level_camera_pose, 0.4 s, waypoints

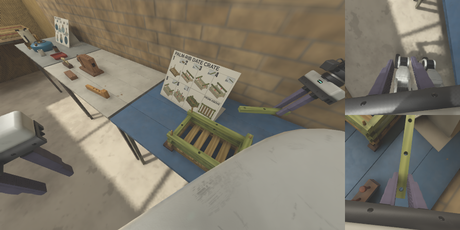R 474 369 357, -40 92 4, 11 0 99, 21. L -271 293 66, 0 100 0, 72 0 69, 42. Base. Camera 1331, 0 75 67, 100 0 0
R619592339460592504511500599021 L432573267500600500572500569042 B500500500

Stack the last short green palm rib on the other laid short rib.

R596589332462591485463500593011
